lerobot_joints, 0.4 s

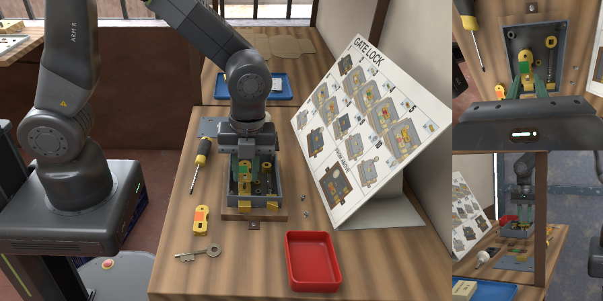R joints -6 28 106 0 47 96, 448 -22 71, 0 0 -100, 100 1 0, 27. Torso joints 454. Camera 436 -558 537, -4 80 -60, 100 4 -1
{"j1.pos": -6.3, "j2.pos": 27.6, "j3.pos": 105.7, "j4.pos": 0.1, "j5.pos": 46.7, "j6.pos": 95.9, "grip.pos": 25, "t1.pos": 454.1}

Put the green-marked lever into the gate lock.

{"j1.pos": -6.4, "j2.pos": 29.5, "j3.pos": 106.5, "j4.pos": 0.1, "j5.pos": 44.1, "j6.pos": 96.4, "grip.pos": 0, "t1.pos": 454.1}
